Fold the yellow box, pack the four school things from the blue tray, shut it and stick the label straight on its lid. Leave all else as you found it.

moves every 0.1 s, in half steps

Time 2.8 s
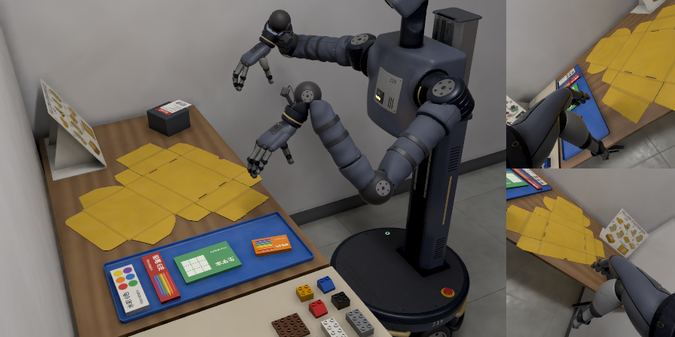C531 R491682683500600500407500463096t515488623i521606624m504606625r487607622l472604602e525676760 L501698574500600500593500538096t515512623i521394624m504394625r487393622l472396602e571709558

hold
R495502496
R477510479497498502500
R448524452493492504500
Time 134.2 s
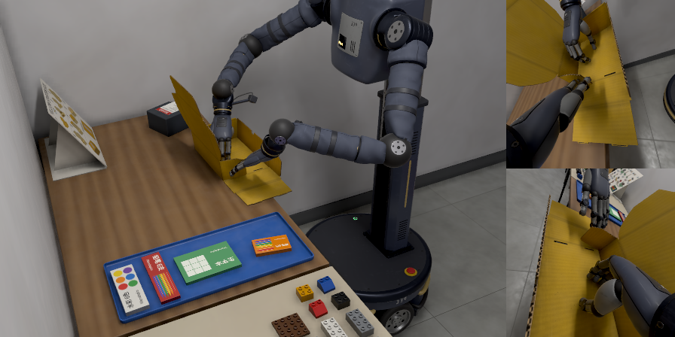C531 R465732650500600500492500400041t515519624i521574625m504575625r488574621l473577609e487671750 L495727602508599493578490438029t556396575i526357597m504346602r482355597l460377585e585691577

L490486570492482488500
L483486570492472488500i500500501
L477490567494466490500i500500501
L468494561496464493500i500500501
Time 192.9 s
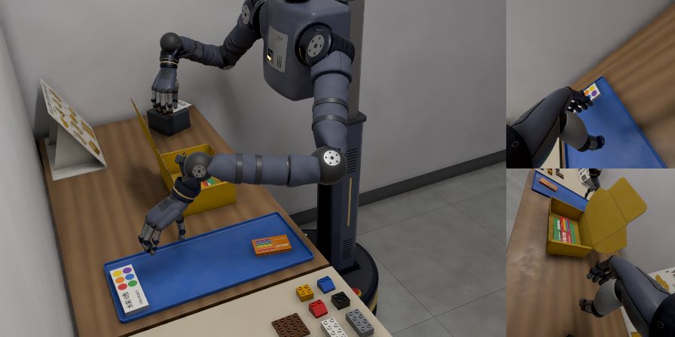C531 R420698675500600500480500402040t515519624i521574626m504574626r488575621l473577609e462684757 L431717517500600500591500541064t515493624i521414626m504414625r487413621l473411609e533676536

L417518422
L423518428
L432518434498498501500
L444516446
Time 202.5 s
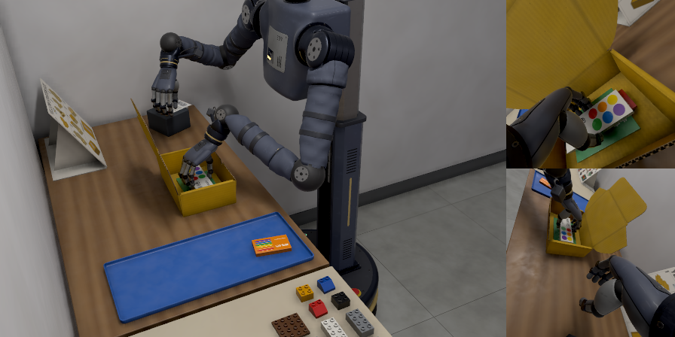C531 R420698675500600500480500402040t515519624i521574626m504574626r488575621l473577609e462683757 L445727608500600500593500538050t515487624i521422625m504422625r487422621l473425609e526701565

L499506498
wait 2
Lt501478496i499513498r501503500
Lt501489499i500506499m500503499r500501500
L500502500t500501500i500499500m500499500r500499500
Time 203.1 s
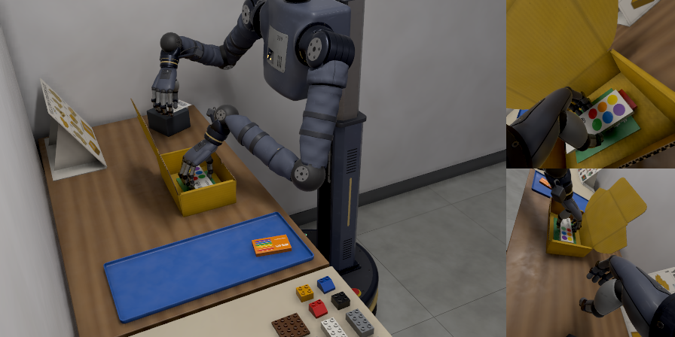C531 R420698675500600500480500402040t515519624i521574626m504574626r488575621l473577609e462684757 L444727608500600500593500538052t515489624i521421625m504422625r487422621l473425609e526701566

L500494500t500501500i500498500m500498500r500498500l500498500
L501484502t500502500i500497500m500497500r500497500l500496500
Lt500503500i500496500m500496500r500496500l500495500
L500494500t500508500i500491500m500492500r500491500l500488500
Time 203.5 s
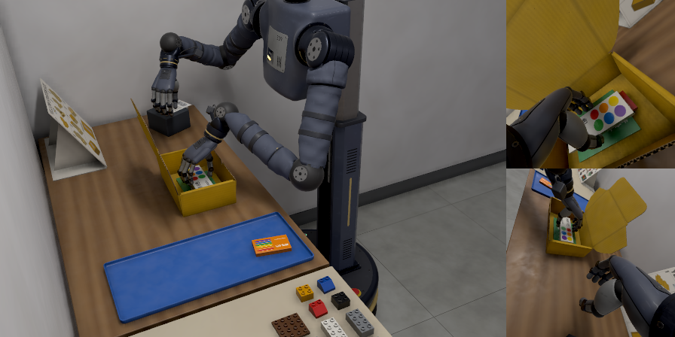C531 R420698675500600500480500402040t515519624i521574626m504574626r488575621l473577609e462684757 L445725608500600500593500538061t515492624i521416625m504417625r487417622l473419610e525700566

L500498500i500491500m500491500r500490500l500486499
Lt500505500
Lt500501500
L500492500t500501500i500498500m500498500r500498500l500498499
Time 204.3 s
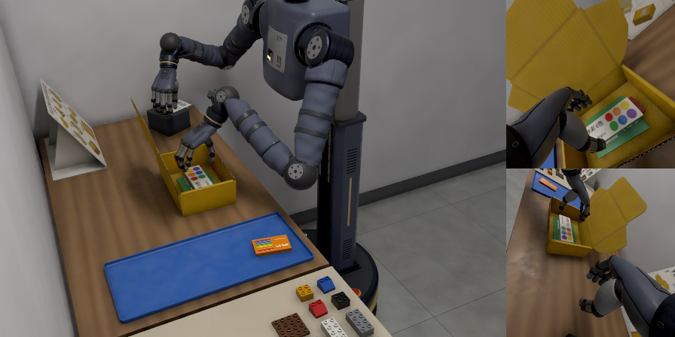C531 R419698675500600500480500402040t515519624i521574626m504574626r488575621l473577609e462684757 L447709604500600499595500531074t515498624i521409625m504409625r487408622l473410609e521697562

L543474404500532500500
L550490392502534499500
L550498389502536499500
L549502391500536500500
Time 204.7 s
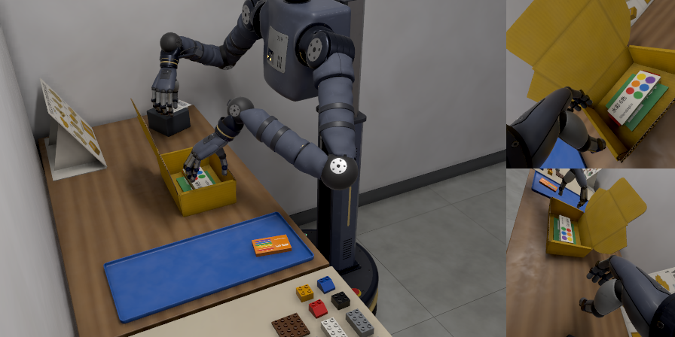C531 R420698675500600500480500402040t515519624i521574626m504574626r488575621l473577609e462684757 L457707581500600500600500505074t515498624i521409625m504409625r487408622l473410609e543683541

L549504391500536500500
L550506389502536499500
L554508399502540499500
L554510413500544500500
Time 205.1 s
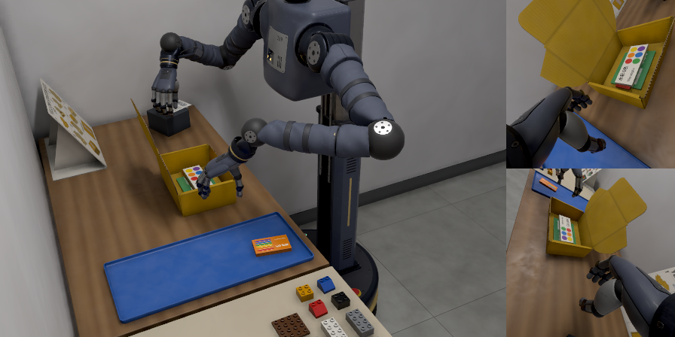C531 R420698675500600500480500402040t515519624i521574626m504574626r488575621l473577609e462684757 L469709558501600500597499476074t515498624i521409625m504409625r487408622l473410609e566655528

L550514433500548500500
L545518445500552500500
L545520452500556500500
L547522455503556501500
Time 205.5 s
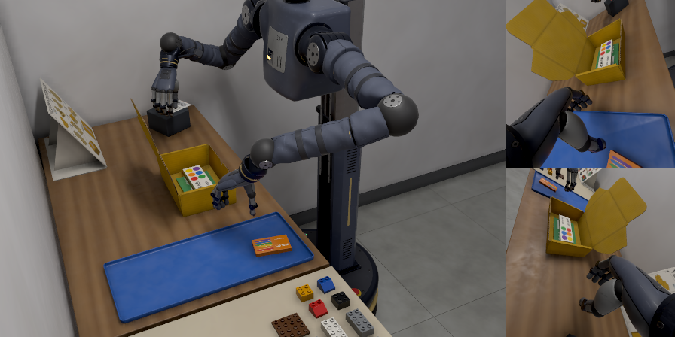C531 R420698675500600500480500402040t515519624i521574626m504574626r488575621l473577609e462684757 L479713546500600499580499441074t515498624i521409625m504409625r487408622l473410609e572639526

L547522455503556501500
L547522458500558500500
L550524459500558500500
L552526459500558500500
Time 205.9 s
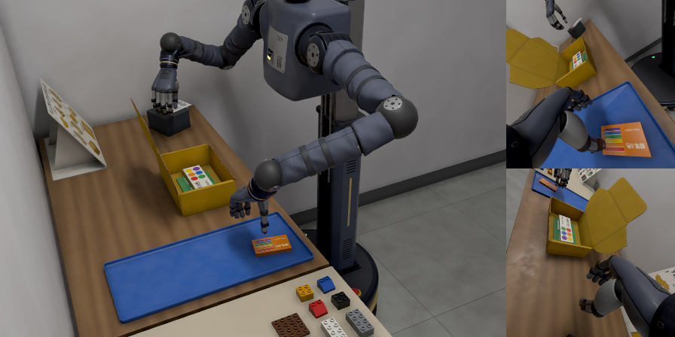C531 R420698675500600500480500402040t515519624i521574626m504574626r488575621l473577609e462684757 L490718537499600500549500413074t515498624i521409625m504409625r487408622l473410609e571641526

L552526459500558500500
L547524463501554497500
L531516478501534497500
L510506494499512498500
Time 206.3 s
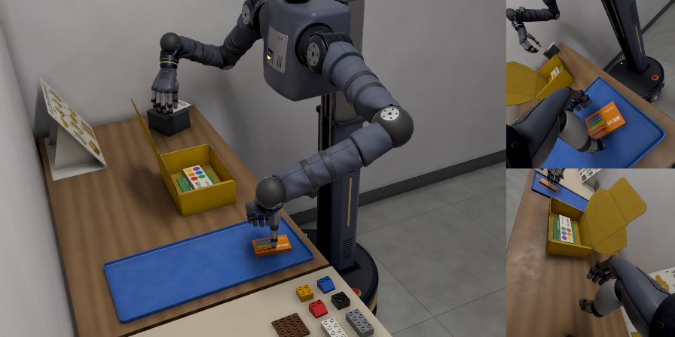C531 R420698675500600500480500402040t515519624i521574626m504574626r488575621l473577609e462684757 L498722531499600501520501402074t515498624i521409625m504409625r487408622l473410609e570647527

hold
hold
L505522504499504498500
L510542505499508498500
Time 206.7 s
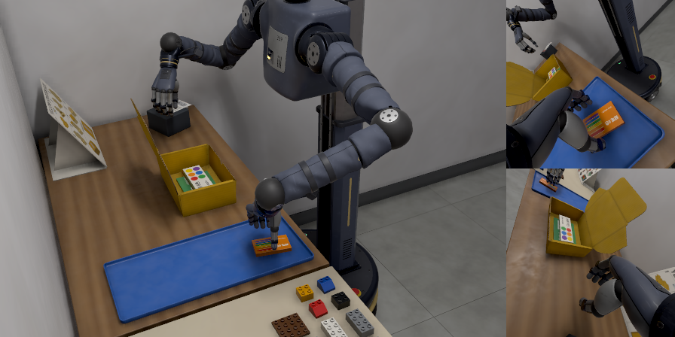C531 R420698675500600500480500402040t515519624i521574626m504574626r488575621l473577609e462684757 L499725531500600500518500402074t515498624i521409625m504409625r487408622l473410609e569648527

L509540504
L504526502
L501520502
L500518500
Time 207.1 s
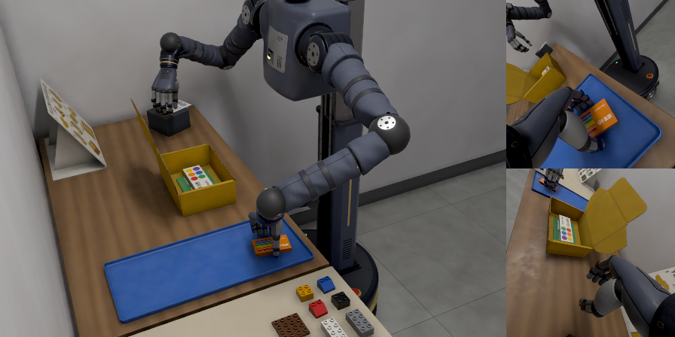C531 R420698675500600500480500402040t515519624i521574626m504574626r488575621l473577609e462684757 L500731532500600500517500401074t515498624i521409625m504409625r487408622l473410609e569652528

L502510499
hold
L500500500
hold
Lt500496500i500504500m500504500r500504500l499503500
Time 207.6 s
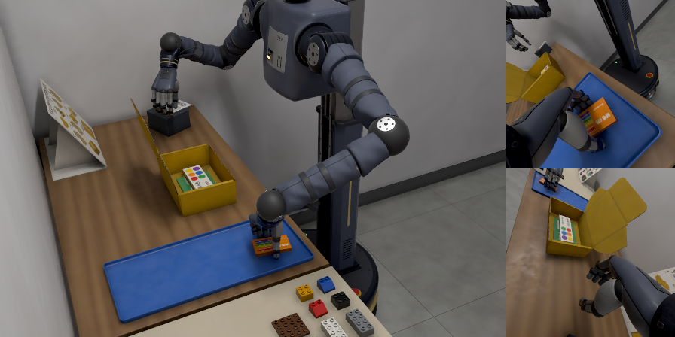C531 R420698675500600500480500402040t515519624i521574626m504574626r488575621l473577609e462684757 L500731531501600500517500401074t515498624i521409625m504409625r487408622l473410609e568653528

Lt500495500i500505500m500505500r500505500l499504500
Li500505500m500505500r500505500l499503500
Lt500495500i500505500m500505500r500505500l499499499
Lt500496500i500505500m500505500r500505500
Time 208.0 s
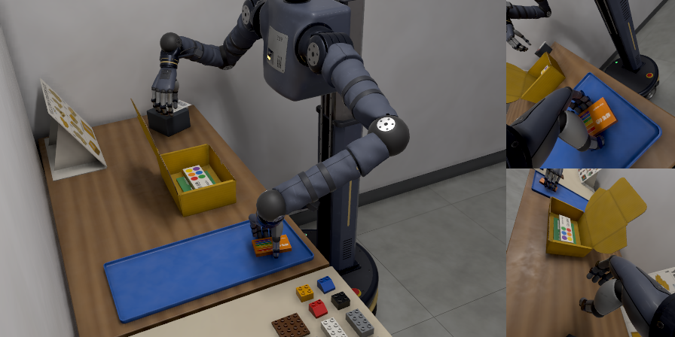C531 R420698675500600500480500402040t515519624i521574626m504574626r488575621l473577609e462684757 L500732531501600500517500401062t515492624i521415625m504415625r487415622l473417611e568653528

Lt500496500i500505500m500505500r500505500l499497498
Lt500496500i500505500m500505500r500505500l499492498
Lt500496500i500505500m500505500r500505500
Lt500501500i500500499m500505500r500505500
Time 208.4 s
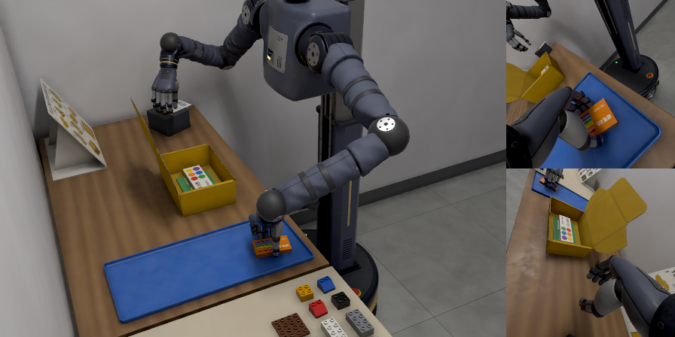C531 R420698675500600500480500402040t515519624i521574626m504574626r488575621l473577609e462684757 L500731532501600500517500401055t515490624i521419625m504420625r487421622l472411609e568653528

Lt500496500i500502500m499500500r500504500
Lt500486499i500505500m500501500r500501500
Lt501477497i500510499m500502499r500502500l500501500
Lt501476497i500511499m501504499
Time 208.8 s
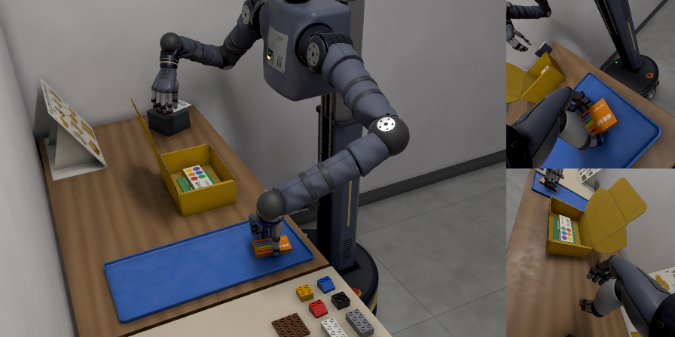C531 R420698675500600500480500402040t515519624i521574626m504574626r488575621l473577609e462684757 L500731531501600500517500401053t516488624i521420625m504420625r487421622l472410609e568653528

L500498500t501477496i500513498m500507499
L500486500r501504499l500502501
L498474501
L497468502500496500500t500478497
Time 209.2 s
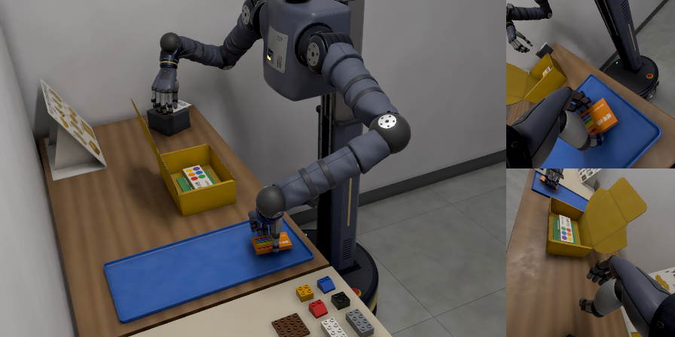C531 R420698675500600500480500402040t515519624i521574626m504574626r488575621l473577609e462684757 L500728532501600500517500401052t516488624i521420625m504420625r488421622l472412610e569652528

L490468504500488500500l501499500
L478470507500470500500
L467470512500452500500
L461470513500442500500
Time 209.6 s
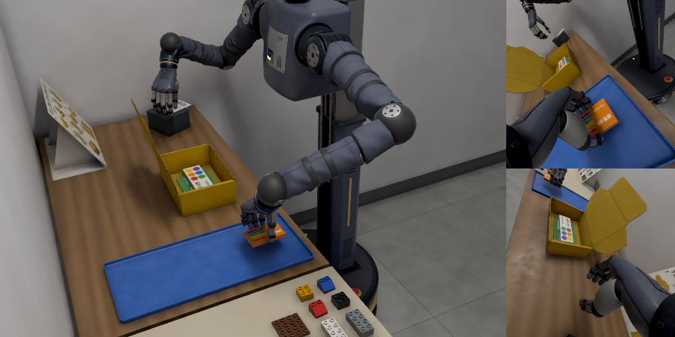C531 R420698675500600500480500402040t515519624i521574626m504574626r488575621l473577609e462684757 L494721533501600500542499409053t516488624i521420625m504421625r488422621l473412610e571645527

L459470514498440501500
L461472513499440503500
L461472513501440502500
L462474515500440500500
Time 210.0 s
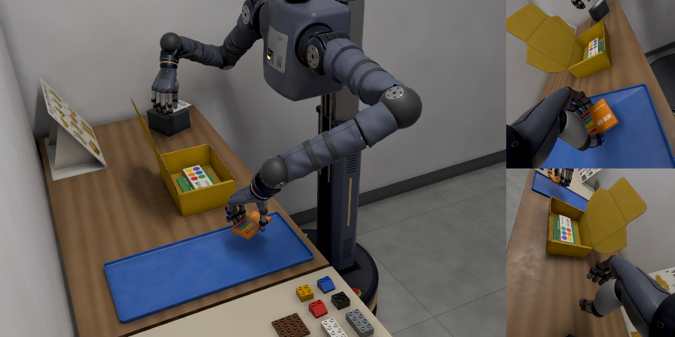C531 R420698675500600500480500402040t515519624i521574626m504574626r488575621l473577609e462684757 L486715536501600500578499437052t516488624i521420625m504421625r488422621l473412610e573635526

L464476518498440501500
L468480520498444501500
L469482522501448502500t499477497m501506499r500503500
L466482529501452502500
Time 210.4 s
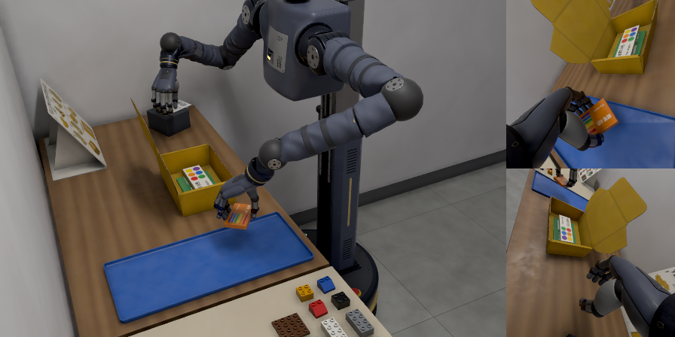C531 R420698675500600500480500402040t515519624i521574626m504574626r488575621l473577609e462684757 L479711540501600500596499473052t515488625i521420625m504421625r488421622l473412610e573630526

L460480542500456500500
L454482562500462500500e486592504
L451488586498468501500
L448494604498472501500
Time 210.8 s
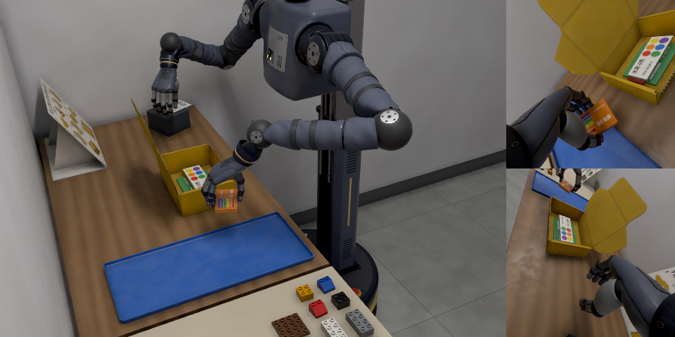C531 R420698675500600500480500402040t515519624i521574626m504574626r488575621l473577609e462683757 L469708556501600500600499499052t515488625i522420625m505420625r488421622l473412610e569649527

L447498610500474500500
L446498613500474500500
L446498615498476501500
L447498617498476501500
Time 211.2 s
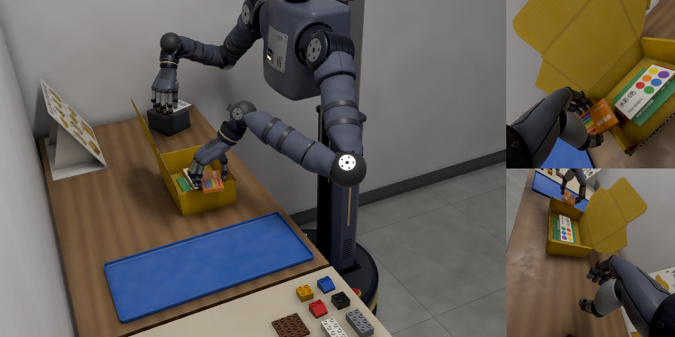C531 R420698675500600500480500402040t515519624i521574626m504574626r488575621l473577609e462683757 L456708580500600500598500518053t515488625i522420625m505420625r488421622l473412610e548681539

L447500617500476500500
L448506616500476500500
L451512612500478500500t501477496e393548600
L460526590500482500500e427532580
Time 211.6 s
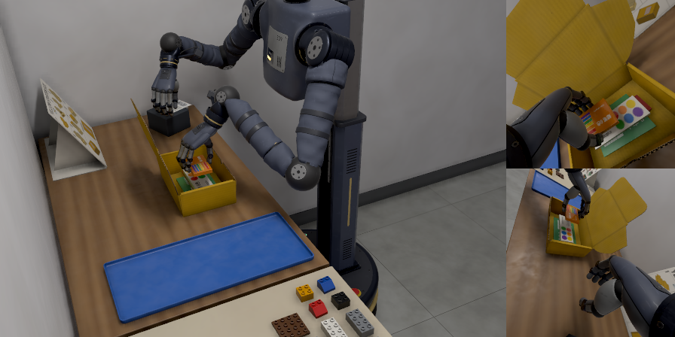C531 R420698675500600500480500402040t515519624i521574626m504574626r488575621l473577609e462684757 L445710605500600500594500535052t515488625i522420625m505420625r488421622l473412610e522696560

L478552547e485520543
L495564515500498500500e520512513
L504552500
L503534498
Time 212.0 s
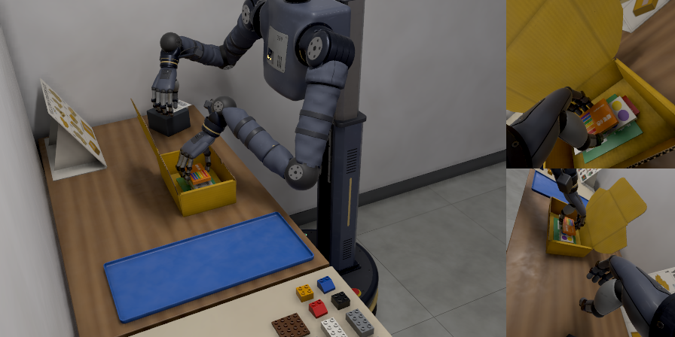C531 R420698675500600500480500402040t515519624i521574626m504574626r488575621l473577609e462683757 L444721608501600500593499538052t515488625i522420625m505420625r488421622l473412610e521699565

L502524499
L503516501
L503508501
hold
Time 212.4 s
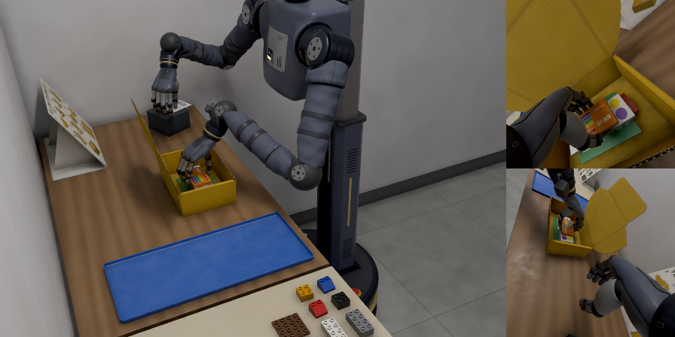C531 R420698675500600500480500402040t515519624i521574626m504574626r488575621l473577609e462683757 L444723608500600500593500538052t515488624i522420625m505420625r488421622l473412610e523700565

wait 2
Lt501487499i499507500m500504500r500502500l500499500
L502500499t500499500i500501500m500501500r500501500l500499500
L503492501t500501500i500499500m500499500r500499500
L503484501t500502500i500497500m500497500r500497500l500498499
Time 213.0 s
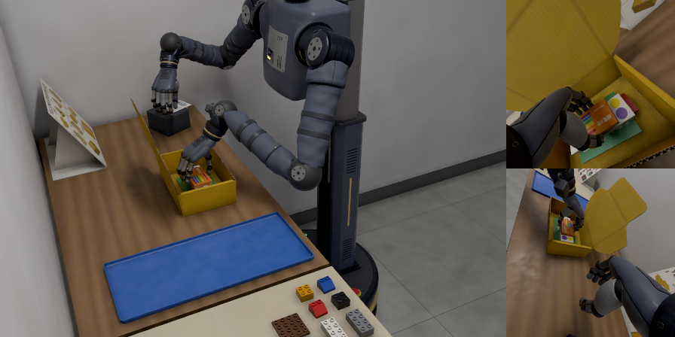C531 R420698675500600500480500402040t515519624i521574626m504574626r488575621l473577609e462684757 L444723608500600500593500538055t515490625i521419625m504420626r488421622l473412609e523700565

L500484500t500503500i500496500m500496500r500495500l500496499
Lt500506500i500493500m500492500r500491500l500492497
Lt500508500i500492500m500491500r500490500l499490496
L500500500t500506500l499494498
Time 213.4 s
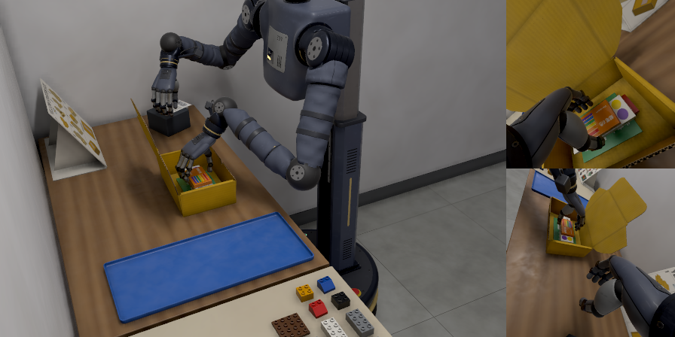C531 R420698675500600500480500402040t515519624i521574626m504574626r488575621l473577609e462684757 L444721608500600500593500538068t515495625i521412625m504412626r488412622l473406607e523700565

Lt500503500l499499500
L500494500l500502501
L497458502
L489420505
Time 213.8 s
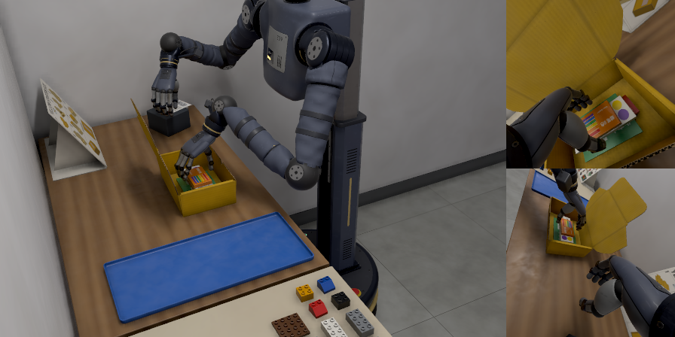C531 R420698675500600500480500402040t515519624i521574626m504574626r488575621l473577609e462684757 L444717608500600500593500538074t515498625i521409625m504409626r487408622l473406608e521699566

L468408509t500499500
L453420511e418472520
L465454508
L488484503
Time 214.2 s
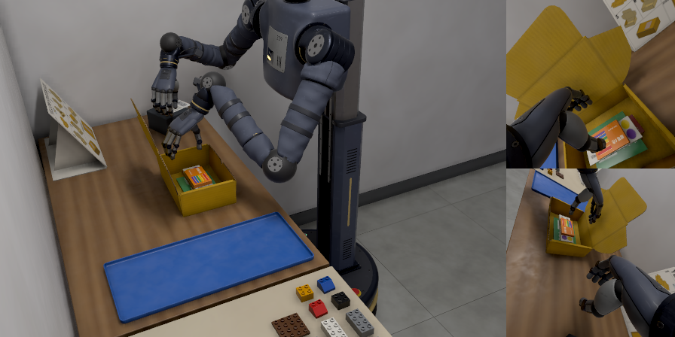C531 R419698675500600500480500402040t515519624i521574626m504574626r488575621l473577609e462684757 L436701610501600500593499538074t515498625i521409625m504409626r487408622l473407608e506695569

hold
hold
hold
hold
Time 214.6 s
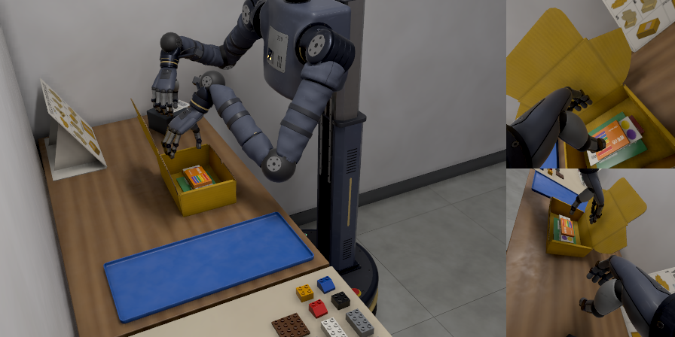C531 R420698675500600500480500402040t515519624i521574626m504574626r488575621l473577609e462684757 L436701610501600500593500538073t515498625i521409625m504409626r487408622l473407608e506695569

B496500500
B484500500
B468500500
B455500501
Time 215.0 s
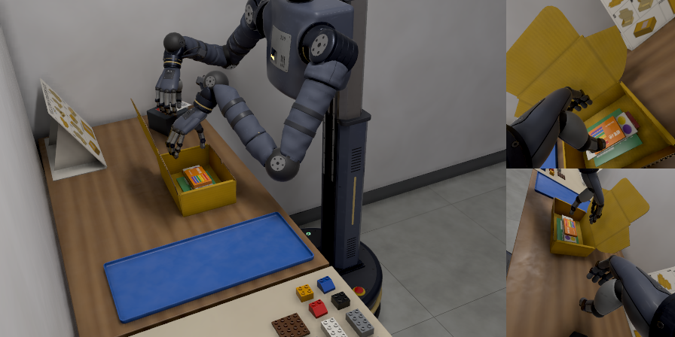C531 R427698678501600501480501402040t515519624i521574626m504574626r488575621l473577609e473684762 L444702614501600500593499537073t515498625i521409625m504409626r487408622l473407608e517695574

B448500502
B448500502
B454500501
B466500501
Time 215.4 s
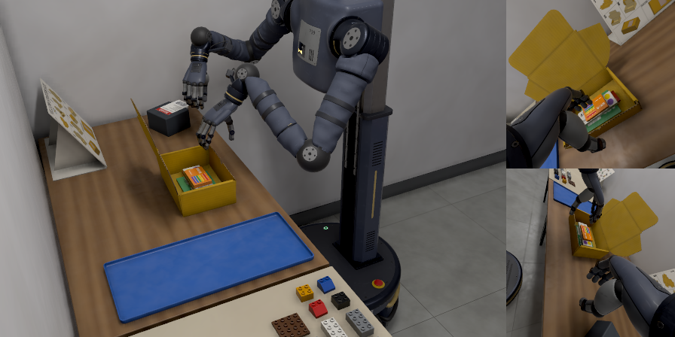C531 R446697687500600500480500402040t515519624i521574626m504574626r488575621l473577609e488684769 L463701622500600500593500538073t515498625i521409625m504409626r487408622l473407608e532695581

B481500500
hold
hold
hold
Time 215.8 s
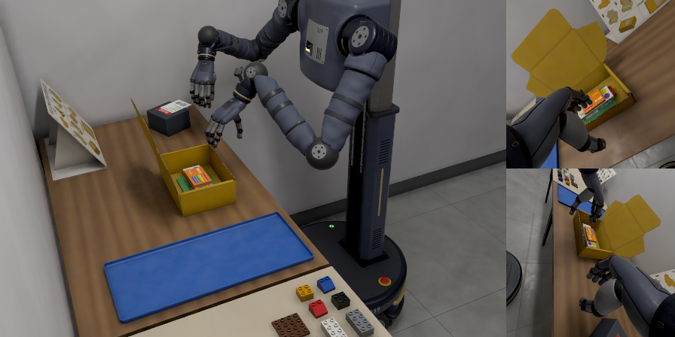C531 R450698688500600500480500402040t515519624i521574626m504574626r488575621l473577609e492684770 L467701624500600500593500538073t515498625i521409625m504409626r487408622l473407608e537695583

hold
hold
hold
hold
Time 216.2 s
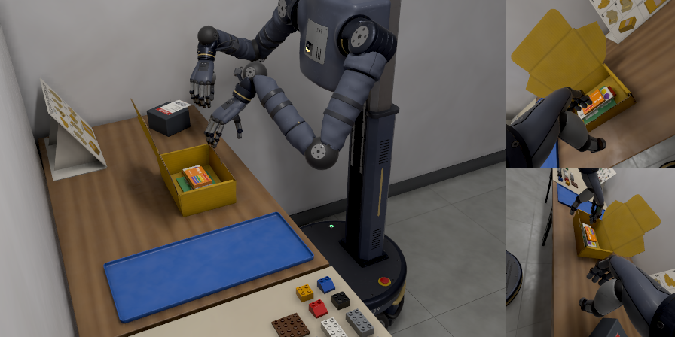C531 R450698688500600500480500402040t515519624i521574626m504574626r488575621l473577609e492684771 L467701624500600500593500538073t515498625i521409625m504409626r487408622l473407608e536695583

Lt503503500i500497500m500498500r500498500l500498499
Lt516517497i499496500m500484499r500489499l499491496
Lt515522495i501483496m500483498r499483497l498494497
Lt515523493i502483496m500483498r498483496l497495498
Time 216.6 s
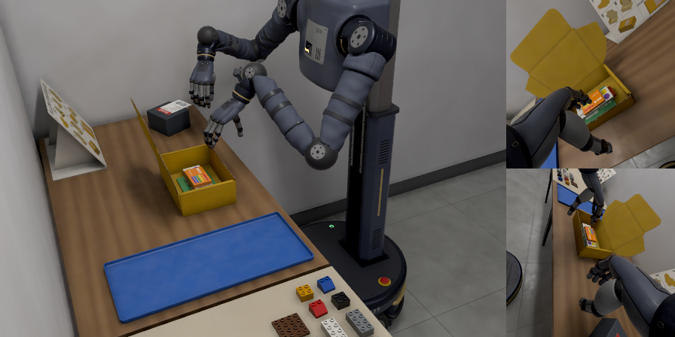C531 R450698688500600500480500402040t515519624i521574626m504574626r488575621l473577609e492684771 L467701624501600500593500538096t527511623i521403625m504396625r487399621l472401605e536695583

Lt514519490i503484495m500483496r498484495l496495497
Lt514515490i503484494m500483495r498484493l497495497
Lt516510490i502484492m500483493r498484492l498495497
Lt515505492i501485492m500484492r498485491l498495497
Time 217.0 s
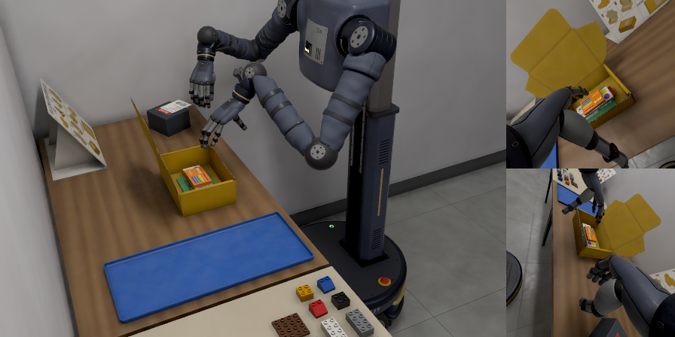C531 R450698688500600500480500402040t515519624i521574626m504574626r488575621l473577609e492684771 L466701624501600500593499538096t544529613i525381617m504376620r485378613l469400605e536695583

Lt514503493i501489493m500485492r498486491
Lt512500495i501491493m500489494r499490493l498495497
Lt513499495i501494495m500492496r499493495l499495497
Lt515498493i501494495m500494497r500495496l499495497
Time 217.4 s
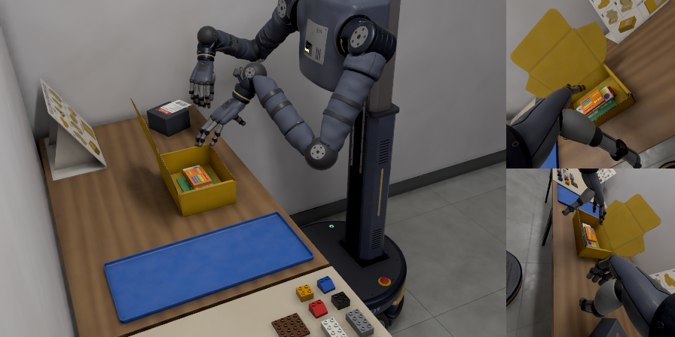C531 R450698688500600500480500402040t515519624i521574626m504574626r488575621l473577609e492684771 L466701624501600500593500538096t561530606i526370610m504360611r483364604l468397603e536695583

Lt514499492m500495497r500496497l499495497
Lt515500489i500494495m500495497r500496497l499495497
Lt515498489i500495495m500495497r500497498l498495496
L502500499t514497489i500495494m500496497r500497498l498495496
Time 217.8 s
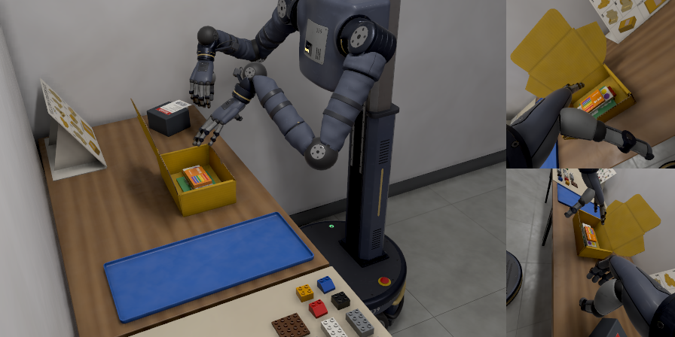C531 R450698688500600500480500402040t515519624i521574626m504574626r488575621l473577609e492684771 L467701624501600500593500538096t581527595i526363604m504353607r483359600l467392600e536695583

Lt514496488i501495494m500496497r500497497l498495496
Lt512496488i501495494m500496496
Lt510496490l499495496
Lt509496491m500497498l499495496
